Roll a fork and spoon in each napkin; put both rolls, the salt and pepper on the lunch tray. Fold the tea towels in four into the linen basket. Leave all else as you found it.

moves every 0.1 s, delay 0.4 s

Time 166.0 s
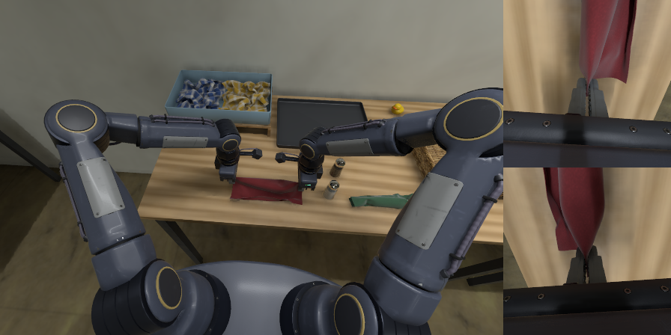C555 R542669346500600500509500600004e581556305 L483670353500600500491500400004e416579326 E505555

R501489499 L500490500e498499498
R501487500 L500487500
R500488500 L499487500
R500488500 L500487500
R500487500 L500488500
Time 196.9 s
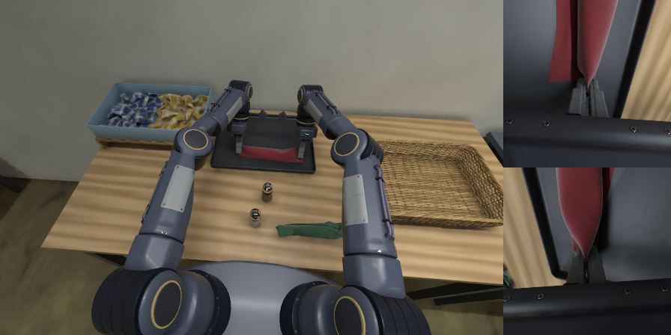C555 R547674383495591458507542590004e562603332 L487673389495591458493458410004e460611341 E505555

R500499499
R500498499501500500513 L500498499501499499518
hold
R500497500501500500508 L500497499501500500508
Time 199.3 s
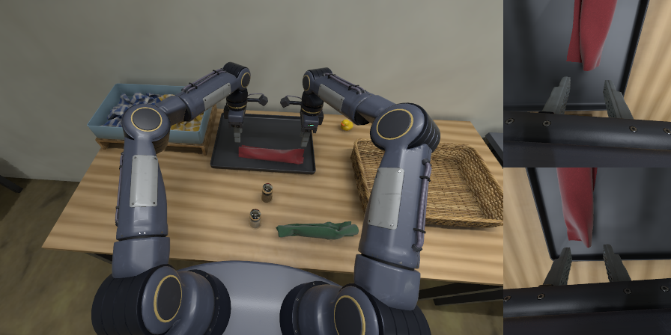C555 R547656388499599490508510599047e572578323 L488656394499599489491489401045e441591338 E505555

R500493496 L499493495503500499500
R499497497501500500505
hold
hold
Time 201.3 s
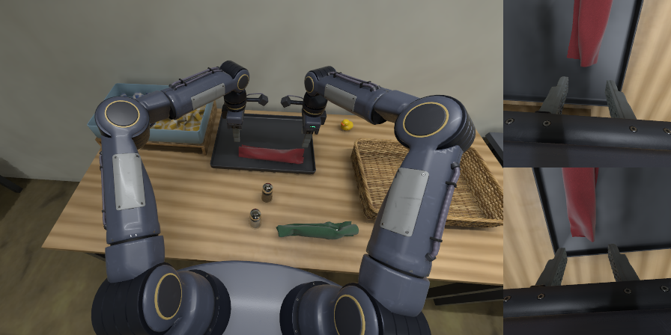C555 R547650385500600500508500600056e577568316 L488650391500600500491500400050e433583334 E505555

R517490460500499500505 L525487461500499500505e502488495
R516492463 L524488462
R516493463499499500500 L523488462500499500503
R515496463499498500500 L520492462500498500500
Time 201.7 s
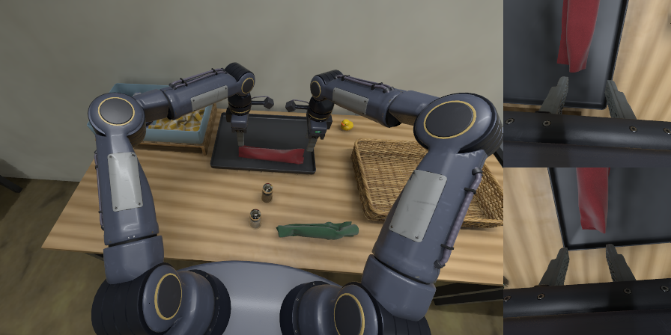C555 R551649377500600501508499600050e580563311 L493648382500600500492500400050e433580333 E505555

R514500463500498500500 L517497462
R514503464500499500505 L514501462499499500500e503494497
R514503464500499500503 L514501462499499500500e503495497
R514503464499498500500 L514501463500498500500e505494497
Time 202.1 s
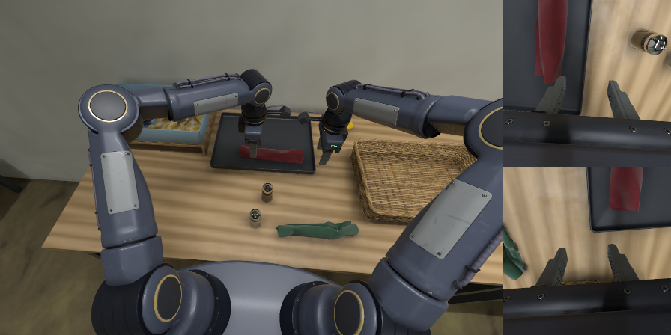C555 R558646359500600500505500600055e588552295 L504643365500600501494501400056e435572329 E505555

R513503464499498500500 L514500463500498500505
R512503465500499500500 L514500464
R513503464500499500500 L514500463499499499503
R513503464500498500503 L514500462500498499500
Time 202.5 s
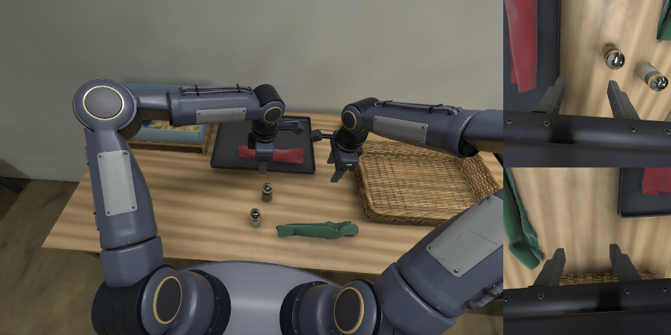C555 R565647344500600500503500600060e591546283 L510643349500600501497501400056e436568328 E505555

R513503465 L513500463500498500504e513495498
R513503464499498500500 L513501462e515496499
R512504466 L513503464499499500500e516496499
R509509475500499500500 L508512471e514500501
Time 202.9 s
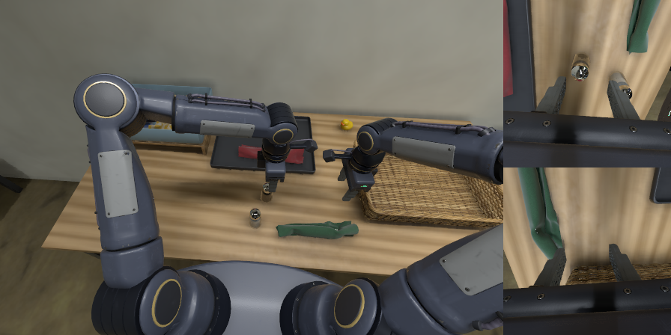C555 R570649330500600501501499600058e591541271 L516643334500600500499500400061e441564326 E505555

R507515485500500500497 L502523478e511506505
R505518491 L499528483e510508507
R505519490 L498529483e511509507
R505518490 L498528483e512509506
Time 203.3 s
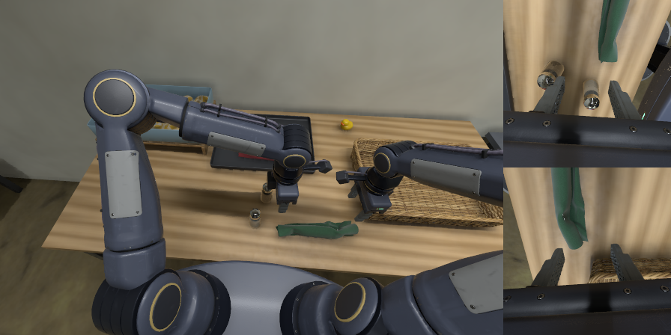C555 R575650317500600500499500600063e590538263 L521645320500600500501500400060e446562326 E505555

R505517490 L499526483e513509505
R502511494 L500515489e509506503
L499505495e503503502
hold
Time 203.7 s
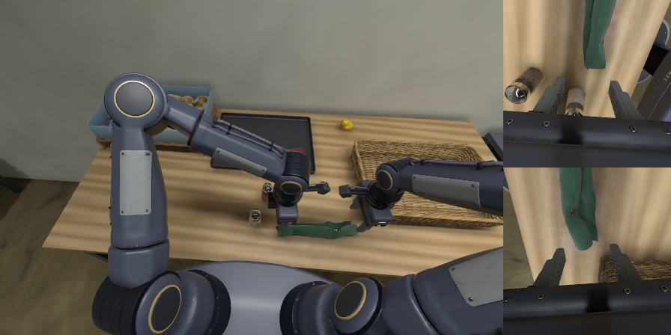C555 R578660312500600500499500600060e592540265 L521659312500600500501500400060e452566329 E505555

hold
hold
hold
L499499500
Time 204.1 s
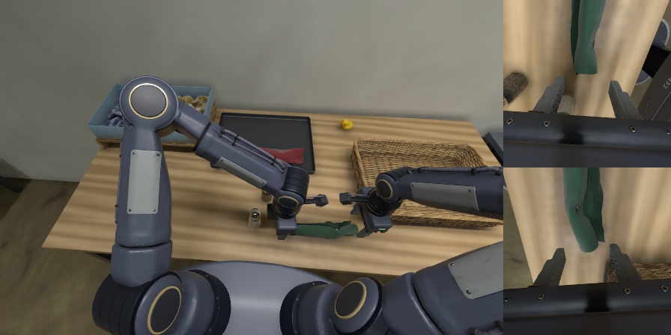C555 R579663311500600500499500600060e593541267 L521663309500600500501500400060e455568330 E505555

R499499500
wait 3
R500508501500499496500 L499508500501499500503
R500516504500499493503 L498517501501499500496
R499519505499499492500 L498520501500499500500
R500518504499499492500 L498519500
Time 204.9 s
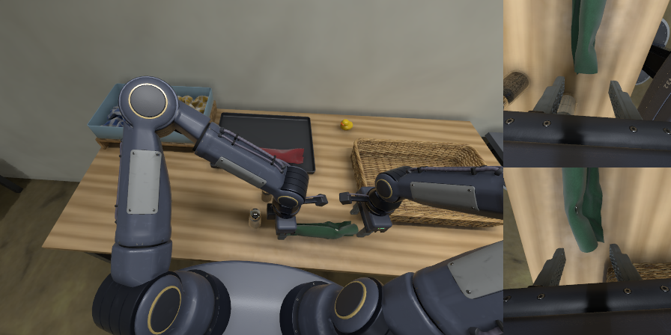C555 R579663311500600500499500600060e593541267 L521663310500600500501500400060e454568330 E505555

R500516502500499495495 L499516499
R499514500 L499514498
R499512499 L500512499
R499510498500500500505 L499512499500499500500
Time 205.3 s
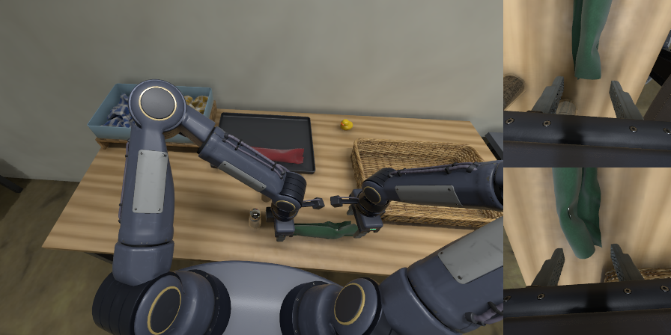C555 R579669313509600499498502600063e594544275 L521670310500600500502500400063e456570331 E505555

R499506499 L499507499e500508503
Le498505502
hold
hold
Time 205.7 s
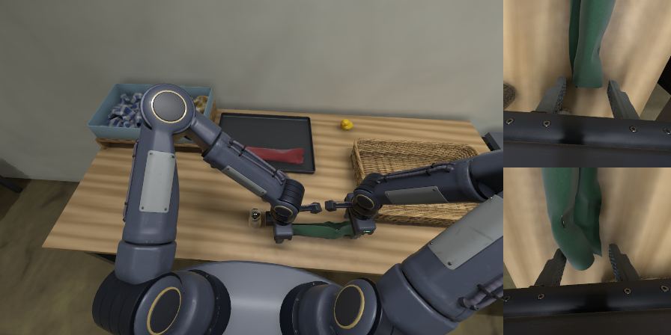C555 R579676313512599499497502600058e594549285 L521677310500600500503500400056e460574333 E505555

hold
hold
hold
hold
